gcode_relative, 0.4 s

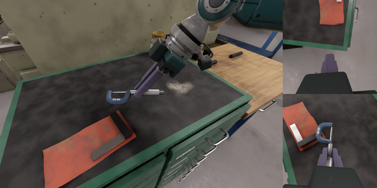R 391 -147 970, 27 50 -83, 88 -48 0, 11. L 320 223 1021, 5 -25 -97, -98 -21 0, 0. Head -28 44. Camera 172 -39 1191, 64 -34 -69, -47 -88 0

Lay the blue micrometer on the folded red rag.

T1 G91 G1 X-8.1 Y74.4 Z0.1 A-0.1 B-0.1 C16.1 S0.0
T2 G91 G1 X0.0 Y0.0 Z0.0 A0.0 B0.0 C0.0 S0.2
